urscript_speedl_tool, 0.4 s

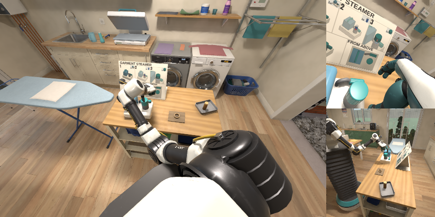R -107 503 545, -4 98 19, 48 -14 86, 70, tips 14 4 124, 24 89 126, 6 89 126, -10 40 62, -21 40 56. Base. Head -38 49. Camera 696, 0 76 65, 100 0 0

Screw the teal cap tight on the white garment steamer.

speedl(in_tool([-0.084, 0.009, -0.065, -0.33, 0.36, -0.69]), a=5)
rq_move(70)
set_thumb([0.000, 0.000, 0.000])
set_index([0.000, 0.000, 0.000])
set_middle([0.000, 0.000, 0.000])
set_ring([0.000, 0.000, 0.006])
set_little([-0.001, 0.000, 0.003])
set_base([0.000, 0.000, 0.000])
set_head([0.00, 0.00])
